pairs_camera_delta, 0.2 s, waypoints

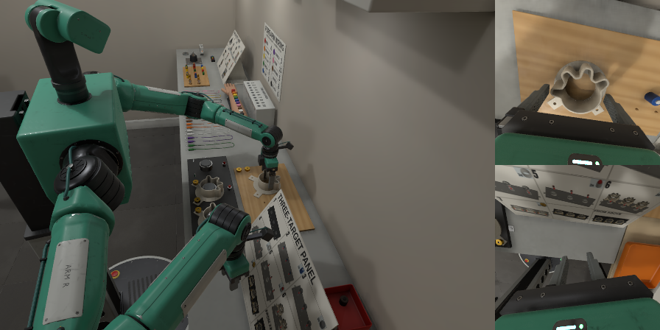R -45 286 765, -4 78 62, 48 56 -67, 36. L 87 51 1318, -4 78 62, 19 62 -76, 109. Base. Camera 900, 3 -78 -62

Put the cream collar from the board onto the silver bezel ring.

R: rotation rx=+0.0 ry=+0.0 rz=+0.0 | L: position x=+0 y=+12 z=+11 rotation rx=+0.0 ry=+0.0 rz=+0.0
